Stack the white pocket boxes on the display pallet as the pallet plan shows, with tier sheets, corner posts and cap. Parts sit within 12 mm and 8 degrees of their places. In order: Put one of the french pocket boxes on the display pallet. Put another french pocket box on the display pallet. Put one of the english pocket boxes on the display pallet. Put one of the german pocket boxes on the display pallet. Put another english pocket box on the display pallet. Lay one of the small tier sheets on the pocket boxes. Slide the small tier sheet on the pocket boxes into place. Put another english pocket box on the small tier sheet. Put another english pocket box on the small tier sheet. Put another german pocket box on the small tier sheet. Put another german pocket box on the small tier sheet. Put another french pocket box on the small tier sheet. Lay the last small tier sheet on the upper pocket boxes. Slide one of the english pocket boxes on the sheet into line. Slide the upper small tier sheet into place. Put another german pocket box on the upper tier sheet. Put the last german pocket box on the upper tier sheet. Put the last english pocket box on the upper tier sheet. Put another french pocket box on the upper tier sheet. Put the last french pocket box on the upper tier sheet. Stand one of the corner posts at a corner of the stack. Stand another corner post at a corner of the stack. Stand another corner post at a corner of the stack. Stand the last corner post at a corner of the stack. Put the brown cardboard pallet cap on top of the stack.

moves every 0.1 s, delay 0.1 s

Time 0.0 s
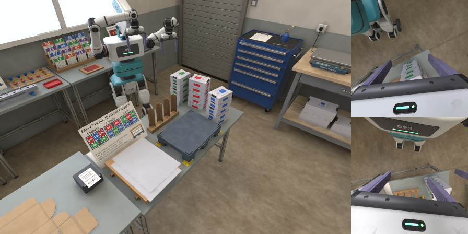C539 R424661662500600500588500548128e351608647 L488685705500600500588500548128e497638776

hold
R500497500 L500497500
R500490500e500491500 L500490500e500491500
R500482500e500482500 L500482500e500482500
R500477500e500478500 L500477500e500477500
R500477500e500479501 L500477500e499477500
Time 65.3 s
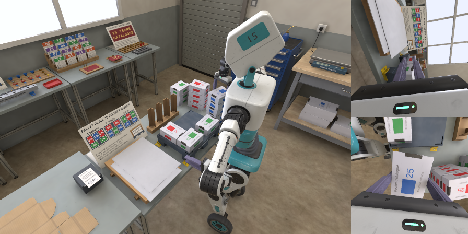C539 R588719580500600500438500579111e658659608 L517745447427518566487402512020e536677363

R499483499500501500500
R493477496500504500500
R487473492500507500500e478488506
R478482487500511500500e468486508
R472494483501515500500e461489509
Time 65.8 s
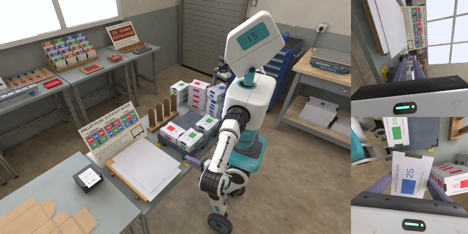C539 R584710578500600500445500583111e653656610 L517745447427518566487402512020e537677363

R470501481500517500500e458490506
R469501480500517501500
R469500481500517501500
R469500480500517501500
R469500481500517501500
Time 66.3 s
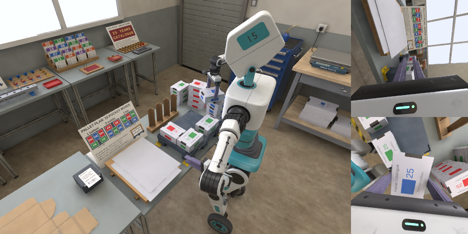C539 R567711568500600500475500597111e630651612 L517745447427518566487402512020e537677363

R469501481500517500500
R469502481500518500500
R470503481500518501500e465495490
R470505481500517501500e466496488
R470506480500517501500e467497487
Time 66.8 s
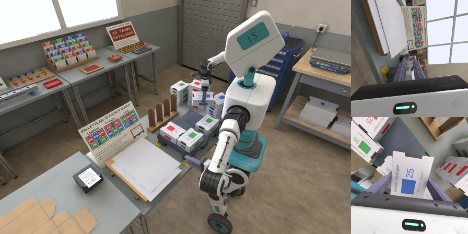C539 R550714557500600500509500600111e607648608 L517745447427518566487402512020e537677363

R469509480500517501500e467500485
R468512480500517501500e468502484
R469515481500517500500e469505483
R469516481500517501500e470506481
R469516481500517501500e472506480
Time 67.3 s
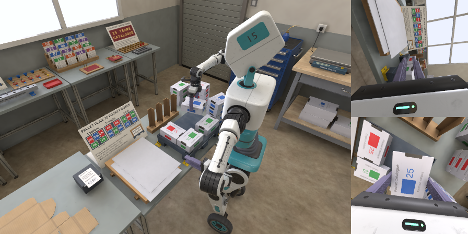C539 R533721547501600500541499591111e588649600 L517745447427518566487402512020e537676363

R471517481499517501500
R475519484500515501500
R481522488500513501500
R487527492500508501500
R492531495
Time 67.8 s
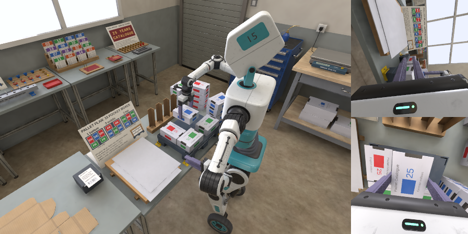C539 R520732538500600500564500577111e575655589 L517745447427518566487402512020e536677363

R497533498
R499531499
R501525500
R500518500
R500512500
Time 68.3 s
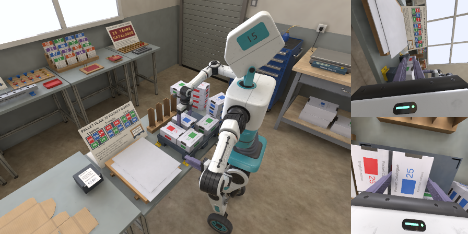C539 R518751537500600500566500575111e572665586 L517745447427518566487402512020e536677363

R500508500
R501503500
hold
hold
R500500500500500500510
R500500500500500500504
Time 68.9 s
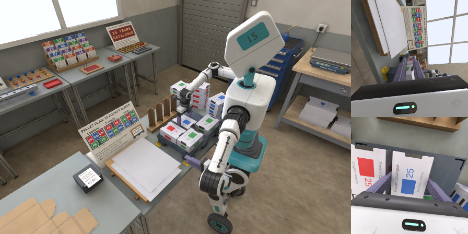C539 R518755537500600500566500575111e572667586 L517745447427518566487402512020e536677363

hold
hold
R501498500
R500491500
R500482500
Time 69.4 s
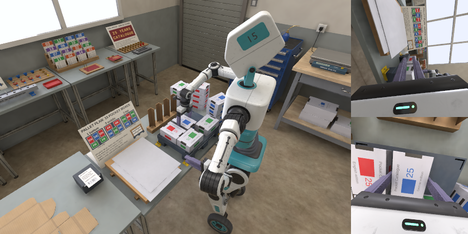C539 R518755537499600500566500575115e572667586 L517745447427518566487402512020e537677363

R501477500
R501475502
R504472511
R508470522500499499500
R513476535500498499500
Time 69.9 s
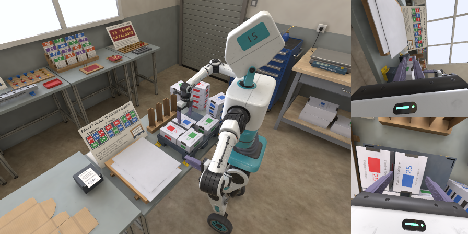C539 R519742539499600500566500575115e574661589 L517745447427518566487402512020e537677363

R516482544500497500503e532488527
R518486548500497500500e536489527
R518487548500498499504
R517486548500498499500
R517486548500497499500
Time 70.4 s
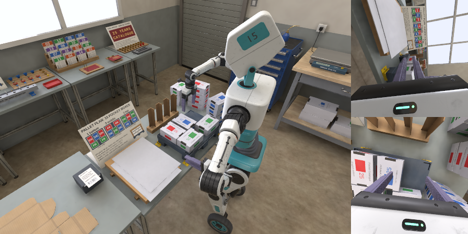C539 R527731562499600500562500578119e591654602 L517745447427518566487402512020e537676363

R518486548
R518487549500498500500
R518488549500497500500
R518489549501497499503
R517490549501498499500
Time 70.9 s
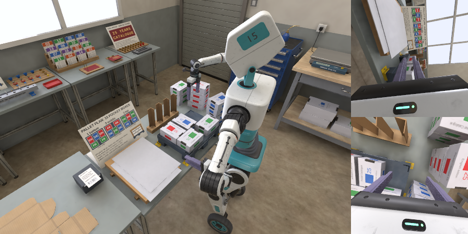C539 R537724589499600499558501581119e610653610 L517745447427518566487402512020e537677363

R517492549500498500500e522496504
R518495549500498500500
R518497550501498500504
R518498549501498500500
R517498546501498499500
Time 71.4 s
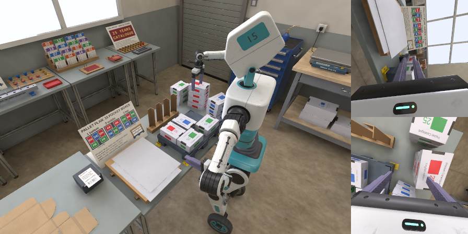C539 R547720616499600499554501584123e622653612 L517745447427518566487402512020e536677363

R514499536501498499500
R509499525501498500500
R504499513
R501500504
hold
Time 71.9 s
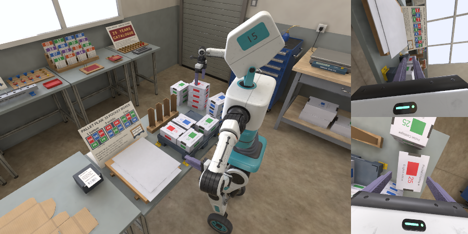C539 R554720633500600500552500586123e626654612 L517745447427518566487402512020e536677363

R500500500
R500501501
R500508502500501500500
R500516503
R500522503500501500500
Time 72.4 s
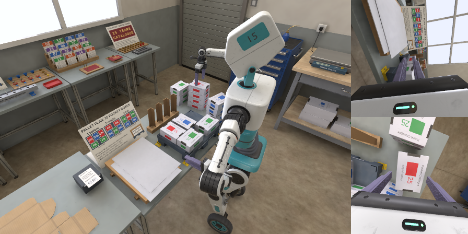C539 R554721634500600500552500585123e626654613 L517745447427518566487402512020e536677363

R500525501
R500522500
R500517500
R500509500
R500503500
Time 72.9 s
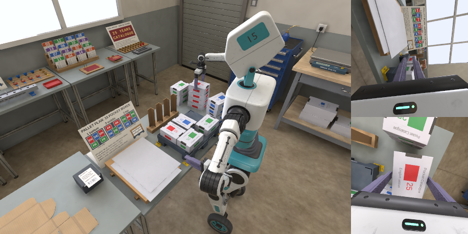C539 R554733635500600500553500585123e625658613 L517745447427518566487402512020e536677363

hold
R500500500500500500460
R500500500500500500460
R500500500500500500460
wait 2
R500499500500500500490
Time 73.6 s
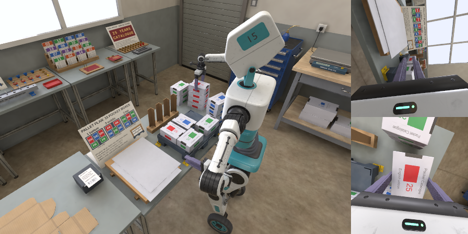C539 R554733635500600500553500585111e625659613 L517745447427518566487402512020e536677363

R500499500500500500490
R500499500500500500490
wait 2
R500492500
R499484498
R497472490500501501500
R496465480e501486500
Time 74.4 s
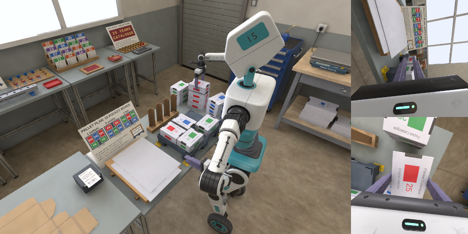C539 R553730634500600500553500585111e625658613 L517745447427518566487402512020e536677363

R494470467500502500500e501486499
R491480456499503500500
R491487452499503499500
R490486451500503500500
R491486451500503500500
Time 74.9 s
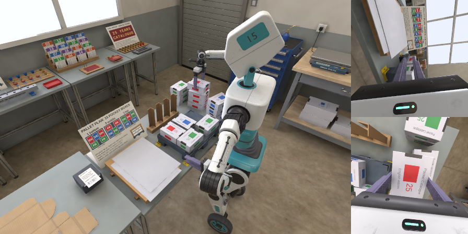C539 R549718613500600500557500582111e625653612 L517745447427518566487402512020e536677363

R491486452499502500500
R490489451499502500500
R490492451500503500500e479490495
R490494451500503500500e477490494
R491497451499503500500e476492493
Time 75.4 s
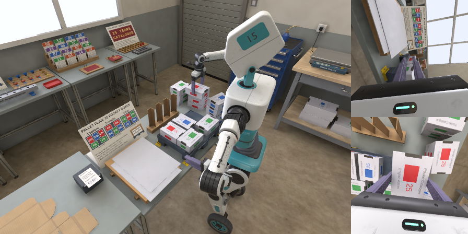C539 R544713586500600501562499579111e616649611 L517745447427518566487402512020e537677363

R492506452499503500500
R492515456500502500500
R493525466500502500500
R495531476
R498533487
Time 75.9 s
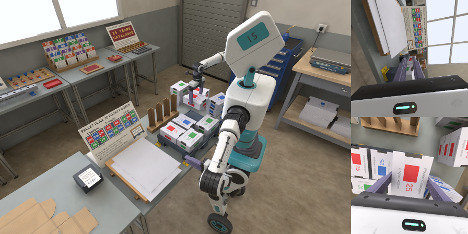C539 R540720565500600501566499576111e602649607 L517745447427518566487402512020e537677363

R500533495
R500533499
R500533500
R500532500
R500531500e495513497
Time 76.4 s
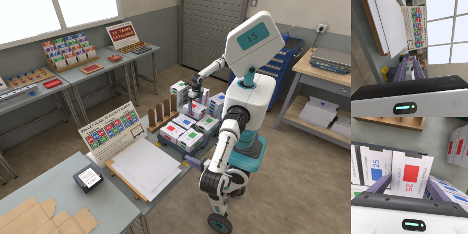C539 R539742561500600500566500575111e598658606 L517745447427518566487402512020e537677363

R500524500e498510499
R500516500e498506499
R500511499
R500508500
R501503500
